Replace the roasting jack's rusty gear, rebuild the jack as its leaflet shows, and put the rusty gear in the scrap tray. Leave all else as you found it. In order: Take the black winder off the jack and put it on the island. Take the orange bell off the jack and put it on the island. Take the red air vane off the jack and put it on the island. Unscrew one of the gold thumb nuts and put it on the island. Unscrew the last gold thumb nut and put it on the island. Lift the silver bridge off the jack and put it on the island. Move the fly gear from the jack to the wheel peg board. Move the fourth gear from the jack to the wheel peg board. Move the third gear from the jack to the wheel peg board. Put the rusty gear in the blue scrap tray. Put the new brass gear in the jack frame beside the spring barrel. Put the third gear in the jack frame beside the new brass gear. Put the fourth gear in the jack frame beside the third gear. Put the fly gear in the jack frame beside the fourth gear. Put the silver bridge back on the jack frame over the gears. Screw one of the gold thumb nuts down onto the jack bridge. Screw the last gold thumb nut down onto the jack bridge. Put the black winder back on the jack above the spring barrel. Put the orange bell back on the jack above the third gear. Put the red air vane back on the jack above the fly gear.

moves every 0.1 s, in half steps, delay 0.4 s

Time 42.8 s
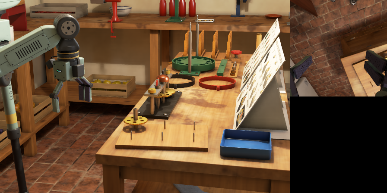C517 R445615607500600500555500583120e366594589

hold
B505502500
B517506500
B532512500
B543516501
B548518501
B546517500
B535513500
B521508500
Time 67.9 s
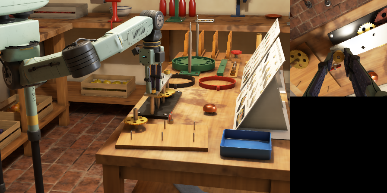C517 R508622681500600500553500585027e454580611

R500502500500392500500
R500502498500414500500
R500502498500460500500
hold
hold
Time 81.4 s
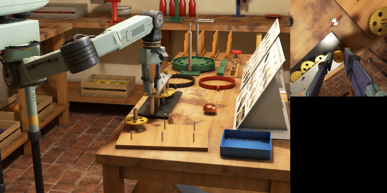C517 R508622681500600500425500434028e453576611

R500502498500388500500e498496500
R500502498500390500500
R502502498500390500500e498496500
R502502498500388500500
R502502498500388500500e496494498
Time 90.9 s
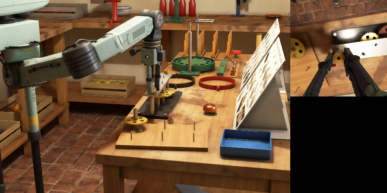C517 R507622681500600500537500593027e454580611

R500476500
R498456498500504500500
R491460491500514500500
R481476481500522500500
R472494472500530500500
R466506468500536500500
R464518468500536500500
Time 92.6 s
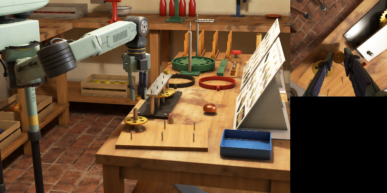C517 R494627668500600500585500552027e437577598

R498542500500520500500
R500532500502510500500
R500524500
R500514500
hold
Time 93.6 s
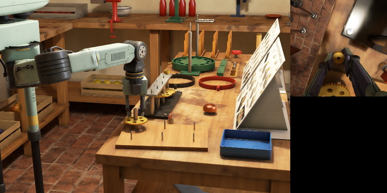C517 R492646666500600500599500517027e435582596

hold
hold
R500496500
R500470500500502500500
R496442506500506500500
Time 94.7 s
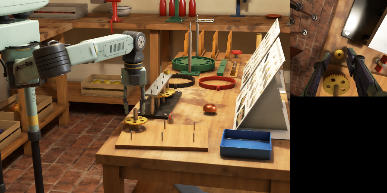C517 R490636669500600501599500510042e435576597

R486464595500536500500e566492564
R494466597500538500500e565488572
R505468600502538500500e568494580
R515468597502536500500e560488584
R526472594502536500500e548480587
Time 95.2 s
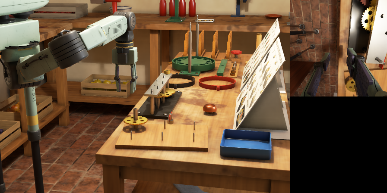C517 R483623691500600500597500476042e447571608

R536472592500538500500e550494593
R546474587500538500500e544498589
R556478584502538500500e532490588
R565482576502536498500
R573486569502536498500
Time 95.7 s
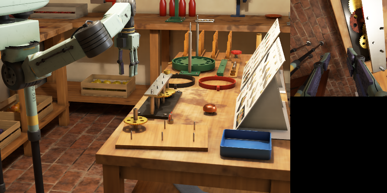C517 R485614717500600500583500445042e463567630

R582492563500538498500
R588500554500536498500
R593512548502538496500
R589526540502536496500
R570546525500532498500
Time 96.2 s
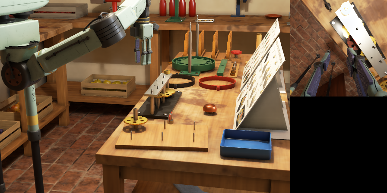C517 R500608739499600500559501419042e472565655

R545560513500526498500
R524556502
R508540499502504498500
R502522498
hold
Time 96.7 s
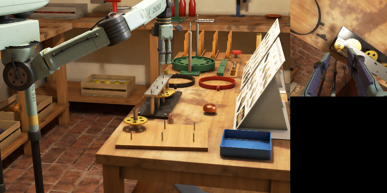C517 R521613751499600500530500405042e475569676

hold
hold
R500500500500500500460
R500500500500500500460
R500500500500500500460
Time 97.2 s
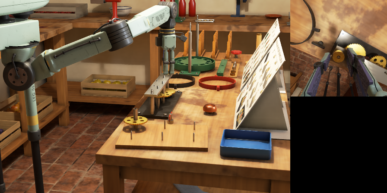C517 R524622751499600500524500403042e477573675

R500500500500500500462
hold
hold
hold
hold
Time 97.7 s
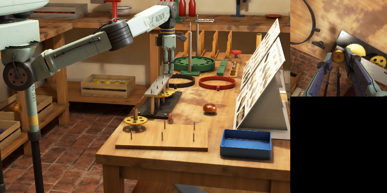C517 R524622752500600500524500403029e477573675

R502500500500474500500
R502500500500430500500
R500500498500400498500
R500500498500390498500
R500500498500388500500
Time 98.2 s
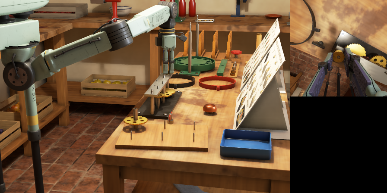C517 R524622752500600500525500403028e477573675

R500500500500388500500
R500500500500388500500
R500502498500388500500
R500502498500386500500
R500502498500386500500
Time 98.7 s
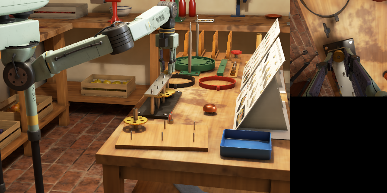C517 R524622752500600500593500463027e478576675

R500502498500388500500
R500502498500390500500
R500502498500390500500
R500502498500388500500
R500502498500386500500
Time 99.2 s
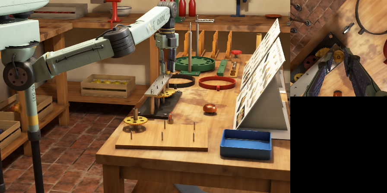C517 R524622752500600500578500562027e479579675

R500502498500390500500
R500502498500388500500
R500502498500390500500
R500502498500414500500
R500502498500458500500
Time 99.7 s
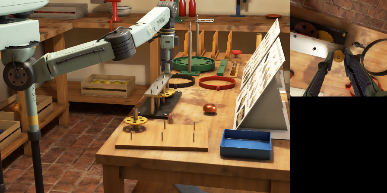C517 R524622752500600500486500599027e480581676

hold
hold
R500502498500500500514
R500502498500500500510
hold
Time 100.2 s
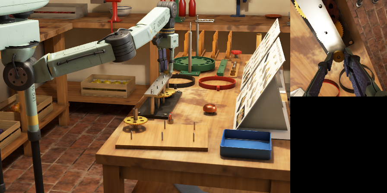C517 R524622752500600500425500566027e480583676

R500500502
R500500502500508500500
R500500502500546500500
R500500500500588500500
R500500500500606500500
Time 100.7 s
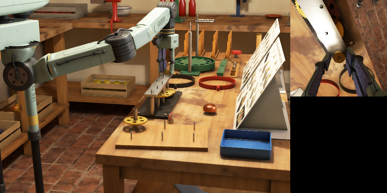C517 R524622751500600500425500566038e480583675

R500500500500608500500
R500500500500612500500
R500500500500612500500
R500500500500610500500
R500500500500612500500
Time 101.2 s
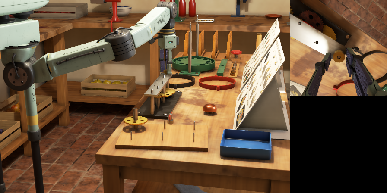C517 R524622751500600500479500598038e480582675

R500498500500610500500
R500500500502612500500
R500500500502612500500
R500500498500610500500
R500500500500610500500
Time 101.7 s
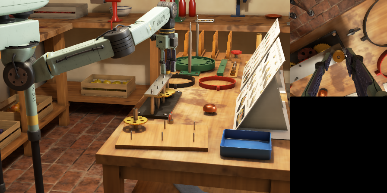C517 R524622751500600500573500568038e479579676

R500500500500610500500
R500500500500610500500
R500500500500610500500
R500500500500612500500
R500500500500610500500
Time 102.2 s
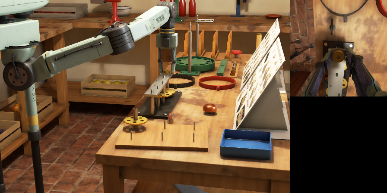C517 R524622751500600500596500472038e478577675

R500500500500612500500
R500498500500610500500
R500498500500608500500
R500500500500610500500
R500500500500612500500
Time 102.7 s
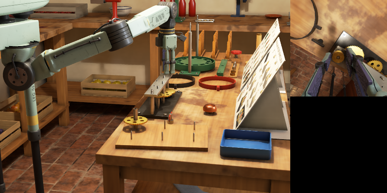C517 R524622751500600500525500403038e477573675

R500500500500612500500e500502498
R500500500500610500500e504510498
R500502500500610500500
R500500500500610500500
R500498500500604500500
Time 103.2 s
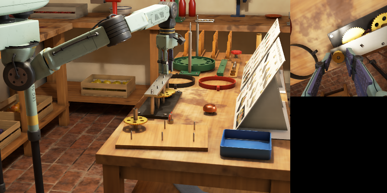C517 R524622751500600500431500428038e475569676

R500500500500564500500
R500500500500524500500
hold
R500500500500500500463
hold
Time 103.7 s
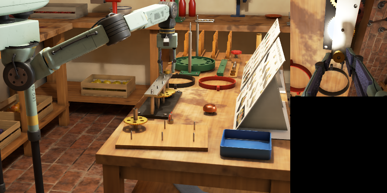C517 R524622751500600500401500516038e475568676

hold
hold
hold
hold
R500500500500492500500
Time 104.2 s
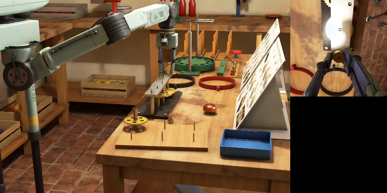C517 R524622751500600500402500520029e475568676

R500500500500454500500
R500500500500412500500
R500500500500394500500
R500500500500392500500
R500500500500390500500
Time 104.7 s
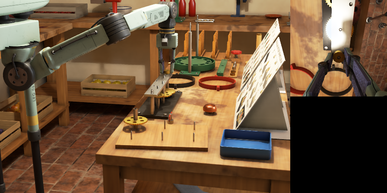C517 R524622751500600500401500514028e475568676

R500500498500388500500
R500500498500388500500
R500500498500390500500
R500500498500388500500
R500500498500390500500
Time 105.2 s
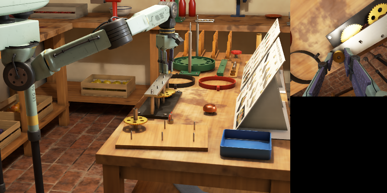C517 R524622752500600500433500425028e476572676

R500500498500390500500
R500500498500390500500
R500500498500388500500
R500502498500388500500
R502502498500392500500
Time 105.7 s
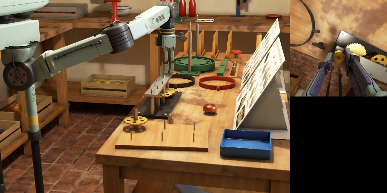C517 R524622752500600500529500404028e478575676

R502502498500390500500
R502502498500388500500
R502502498500390500500
R502502498500390500500
R502502498500390500500
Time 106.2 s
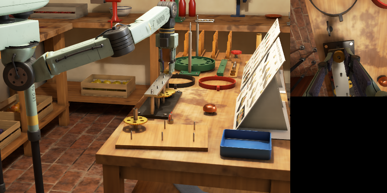C517 R524622752500600500597500476028e479578676

R502502498500388500500
R502502500500388500500
R502502500500388500500
R502502500500390500500
R502502500500390500500
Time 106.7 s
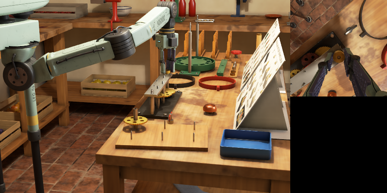C517 R524622751500600500571500570028e479581676

R502502500500390500500
R500502500500390500500
R500502500500396500500
R500502500500436500500
R500502500500476500500
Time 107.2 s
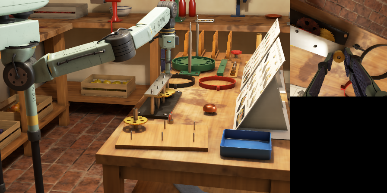C517 R524622751500600500476500597028e480583676

hold
hold
R500502500500500500515
R500502500500500500509
hold
